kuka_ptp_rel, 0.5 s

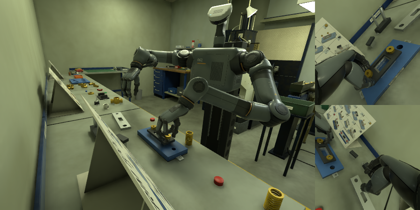R joints 59 81 -58 128 61 -60 53, 564 -177 1037, 1 1 -100, 96 27 1, 32, tips 17 22 124, 26 71 125, 6 71 124, -13 40 67. L joints 29 37 -34 113 33 -76 28, 585 106 925, 0 1 -100, -91 41 0, 32, tips 17 -23 124, 26 -71 124, 6 -71 124, -13 -41 66. Torso joints 660. Base. Camera 998 480 1232, -65 -69 -31, -73 68 2

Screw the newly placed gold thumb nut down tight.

R: PTP_REL {A1 0.01, A2 0.06, A3 0.03, A4 0.18, A5 -0.05, A6 -0.08, A7 0.13}
R: GRIP(31.7)
L: PTP_REL {A1 1.13, A2 1.25, A3 2.35, A4 -3.16, A5 3.43, A6 0.94, A7 -2.87}
L: GRIP(32.0)
